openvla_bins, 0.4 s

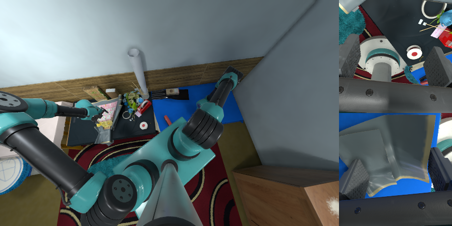R 313 45 1198, 5 67 74, 14 73 -68, 87. L -552 30 917, 0 36 93, 53 -79 30, 94. Camera 1165, 0 -36 -93

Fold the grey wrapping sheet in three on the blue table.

129 130 129 141 126 128 239 128 128 128 128 128 128 255
